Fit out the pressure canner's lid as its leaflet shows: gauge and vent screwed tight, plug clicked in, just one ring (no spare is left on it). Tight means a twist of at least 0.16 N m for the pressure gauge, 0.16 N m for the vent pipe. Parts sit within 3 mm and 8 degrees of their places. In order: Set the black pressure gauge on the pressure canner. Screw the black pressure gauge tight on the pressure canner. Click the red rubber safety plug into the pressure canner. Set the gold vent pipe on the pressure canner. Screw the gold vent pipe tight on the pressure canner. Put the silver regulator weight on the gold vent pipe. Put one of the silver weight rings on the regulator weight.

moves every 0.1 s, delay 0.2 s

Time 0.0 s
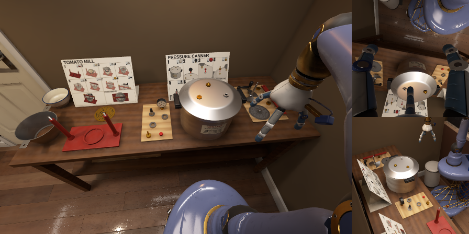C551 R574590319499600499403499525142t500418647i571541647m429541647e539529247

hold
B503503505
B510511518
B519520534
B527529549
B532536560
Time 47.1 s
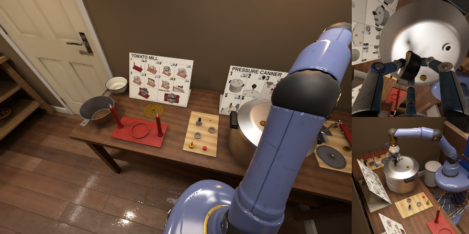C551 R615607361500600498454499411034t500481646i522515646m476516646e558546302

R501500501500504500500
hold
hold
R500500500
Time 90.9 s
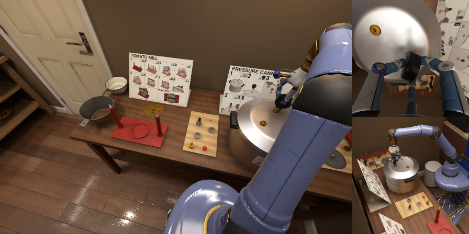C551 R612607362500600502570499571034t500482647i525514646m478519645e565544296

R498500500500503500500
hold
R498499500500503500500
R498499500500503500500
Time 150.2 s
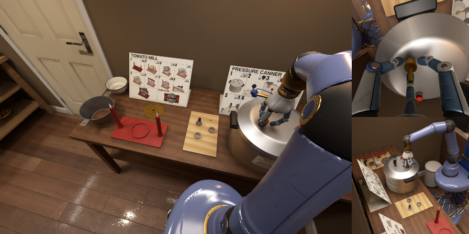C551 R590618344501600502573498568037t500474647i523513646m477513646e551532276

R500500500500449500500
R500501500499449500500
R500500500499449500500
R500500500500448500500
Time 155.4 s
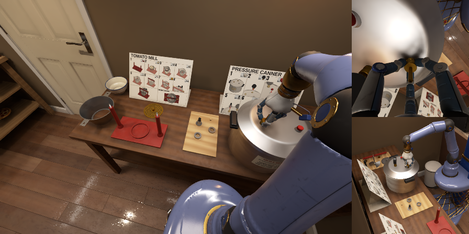C551 R592618342499600499402499521022t500481647i517509646m484509646e554532274

R499500500500541500500
R499500500500541500500
R499500500500541500500
R499500500500541500500
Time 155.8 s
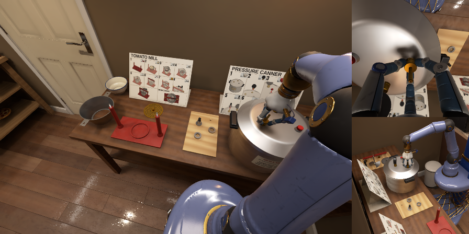C551 R591618342498600500434499575022t500481647i517510646m483509646e553532275

R499500500500541501500
R499500500500541501500
R499500500500541500500
R499500500500541500500
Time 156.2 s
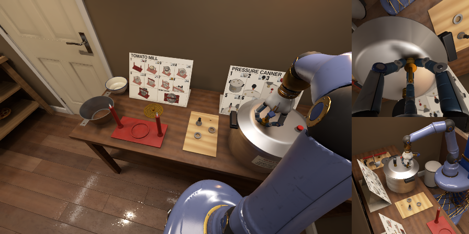C551 R591618342498600501490499599022t500482647i517510646m483509646e553533275

R499499500500541500500
R499500500500541500500
R499500500501541500500m514492493
R500500500501541500500
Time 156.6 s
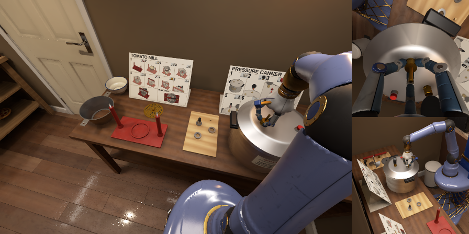C551 R590618343500600501550499587022t500482647i517510646m483509646e552533276

R500500500500541500500
R500500500500541500500
R500500501500541500500
R500500501500541500500
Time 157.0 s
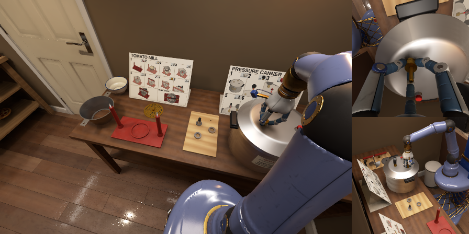C551 R591618344501600502591499541022t500482647i517510646m484510646e551532276

R500500501500541500500
R501500500500541500500
R501500500500541500500
R500500500500541500500
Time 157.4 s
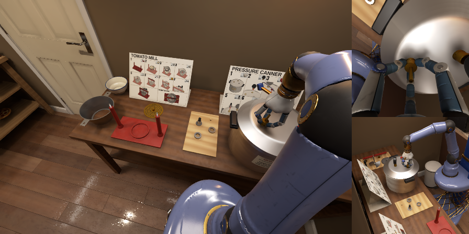C551 R592618344501600501598499480022t500482647i517510646m484510646e551533277

R500500500500541499500
R500500500500541499500
R501500500500541500500
R501500500500540500500
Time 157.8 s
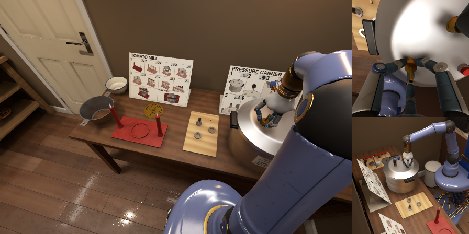C551 R592618344502600500568498426022t500482647i517510646m484510646e550533277

R501500500500541500500
R500500500500541500500
R500500499500540500500
R500501499500533500500e495501503
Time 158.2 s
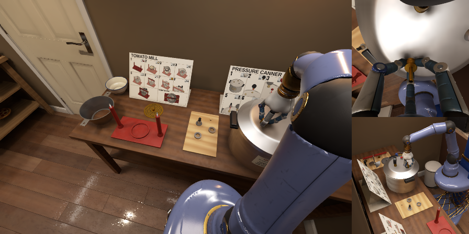C551 R593619344501600499513499401022t500482647i517510646m484510646e549533278

R501501499500524500500
R501500500500512500500
hold
R500501499499500499500
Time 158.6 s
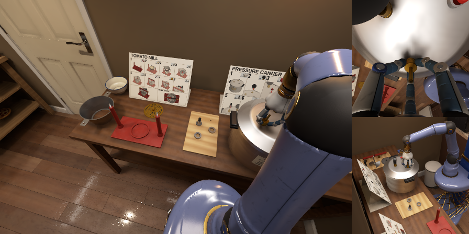C551 R594618343500600499469499405022t500482647i517509646m484510646e548533279

hold
R501500499500500500500
R500500500500500500500i486494494m513492493
hold
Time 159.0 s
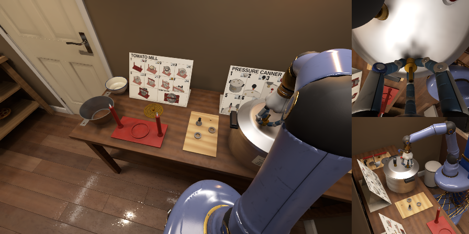C551 R594618343501600498468499405022t500482647i517509646m484509646e548533279

hold
hold
R500500500
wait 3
Rt500511495m512492493
Rt500505498i493497497m506496497
Rt500499500i500500501m500500501
Ri501500500m499500500
Rt500499500i501501500m499501500
Rt500498499i502501499m498501499
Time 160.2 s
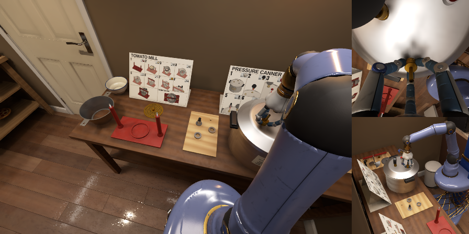C551 R593618343501600498468499405026t500480647i519511647m482511647e547533279

Rt500497500i503502500m497502500
Rt500494500i504503500m496502500
Rt500496500i502502500
hold
hold
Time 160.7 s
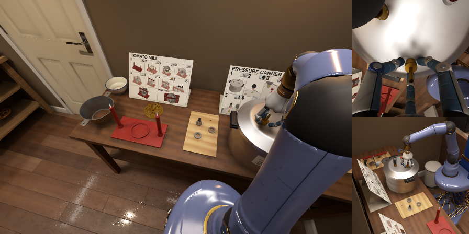C551 R593619343501600498468499405035t500475647i523513647m479513646e547533279

hold
R500500499500489500500
R500500499500476500500
R500500500500463501500
R500499500500453501500
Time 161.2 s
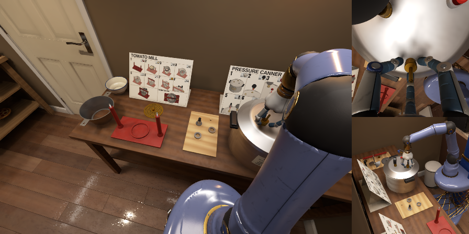C551 R593619344502600498485498401035t500474647i522513647m478513646e548533279

R500499500500449500500
R501500500500448500500
R501500500500448500500
R500500500500448500500
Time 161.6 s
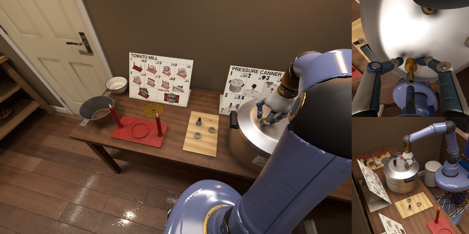C551 R593618345502600499556498417035t500474647i522513647m478513646e549533278

R500500500500448500500
R500500500500448500500
R500500500500448500500
R500500499500448500500
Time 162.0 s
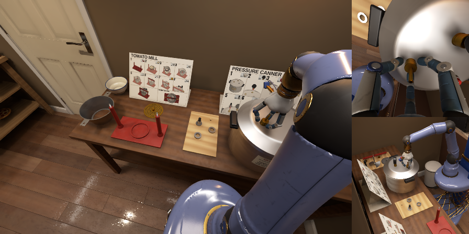C551 R591619345502600501598498481035t500474647i522513647m478513646e550533277

R500500500500448501500
R500500500500447501500
R500500500500448500500
R500499500500448500500
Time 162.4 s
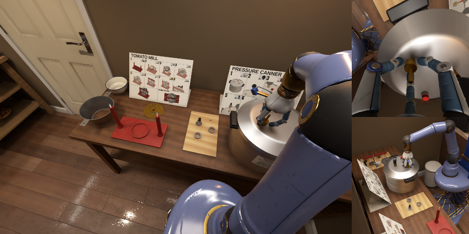C551 R591619344500600502582499557035t500474647i522513647m478513646e551533276

R500499500500448500500
R500500500500448500500
R500500500500447500500
R500500500500448500500
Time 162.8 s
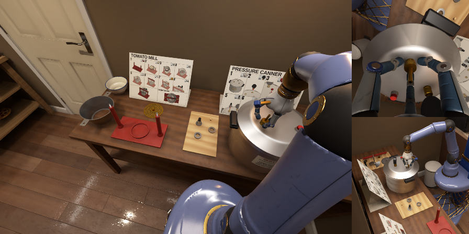C551 R590619343499600502517498598035t500474647i522513647m478513646e552532275

R500500500500448500500
R499499500500448500500
R500499500500448500500
R500500500500448500500
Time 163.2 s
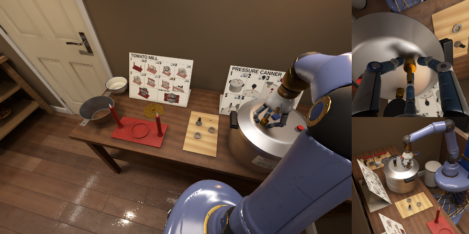C551 R591618342498600500442498581035t500474647i522513647m478513646e553532275

R500500500500449500500
R500499500500448500500
R500499499500447500500
R500500499500448500500
